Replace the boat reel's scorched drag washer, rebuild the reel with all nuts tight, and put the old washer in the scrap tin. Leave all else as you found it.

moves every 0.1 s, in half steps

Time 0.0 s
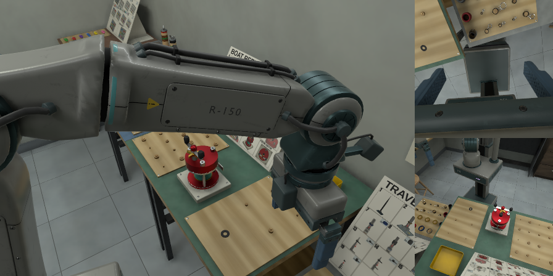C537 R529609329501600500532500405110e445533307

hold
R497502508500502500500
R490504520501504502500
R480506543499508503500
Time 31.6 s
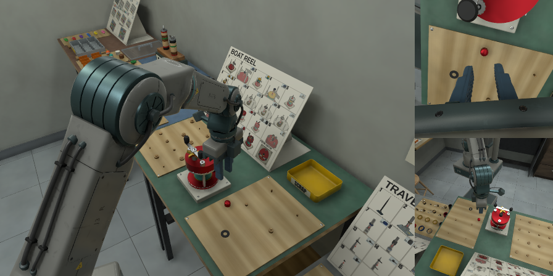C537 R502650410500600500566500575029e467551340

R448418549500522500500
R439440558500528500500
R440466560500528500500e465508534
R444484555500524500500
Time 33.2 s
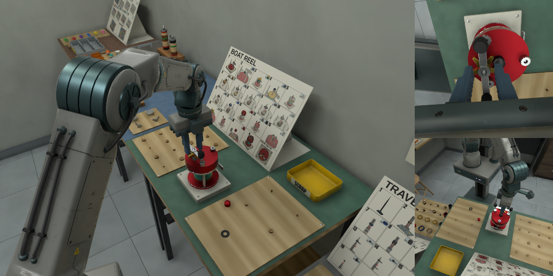C537 R482647430500600500586500551029e457555352

hold
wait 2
R499498498
R500494500
R500486500
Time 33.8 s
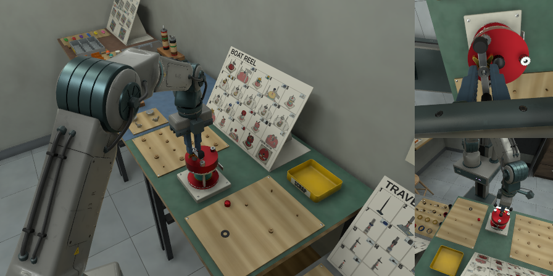C537 R482647430500600500586500551017e457555352

R500476500
R500470500
R500478500
hold
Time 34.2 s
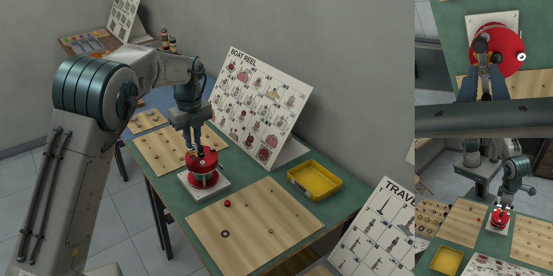C537 R482642430500600500586500551017e456554351

hold
R509494491500506500500
R521488483500516500500
R542490467500530500500
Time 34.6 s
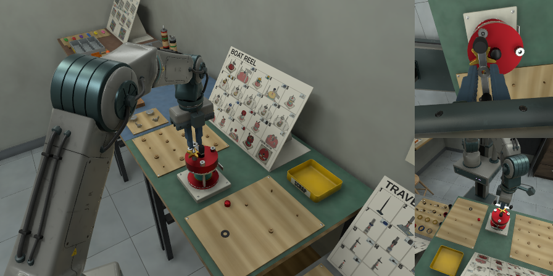C537 R484641428500600500589500546017e457553350

R558498455500542500500
R576510442500552500500
R585522436500558500500
R588536434500562500500
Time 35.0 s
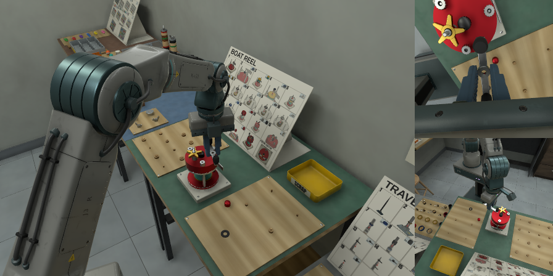C537 R498643418500600500599500514017e460551345

R586544435499562498500
R585548436499560498500
R585548437499560498500
R585548436500560500500
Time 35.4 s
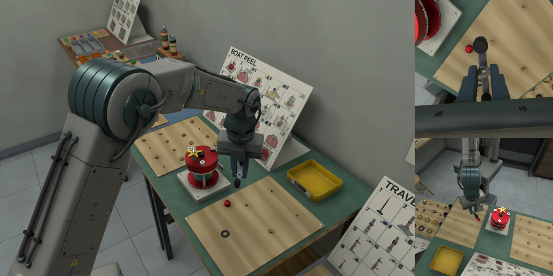C537 R516652404500600500596500470017e466553344

R585546436500558500500
R583546436500558500500
R578544441500556500500
R570540447499550498500
